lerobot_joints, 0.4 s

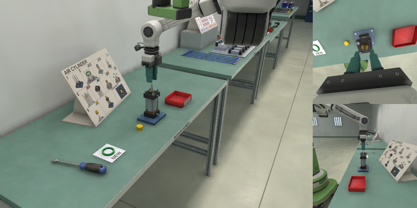R joints 54 96 -117 83 -80 64 9, 835 -129 214, 0 0 -100, 28 -96 0, 30. Torso joints 571. Base. Camera -52 676 684, 65 -61 -45, -68 -73 1
{"j1.pos": 54.0, "j2.pos": 96.2, "j3.pos": -116.9, "j4.pos": 83.0, "j5.pos": -79.8, "j6.pos": 64.4, "j7.pos": 9.1, "grip.pos": 32, "t1.pos": 570.9, "forward.pos": 0.0, "left.pos": 0.0, "turn_left.pos": 0.0}

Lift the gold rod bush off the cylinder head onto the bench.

{"j1.pos": 53.3, "j2.pos": 93.9, "j3.pos": -118.3, "j4.pos": 81.5, "j5.pos": -81.3, "j6.pos": 62.9, "j7.pos": 9.0, "grip.pos": 32, "t1.pos": 570.8, "forward.pos": 0.1, "left.pos": 0.1, "turn_left.pos": 0.0}
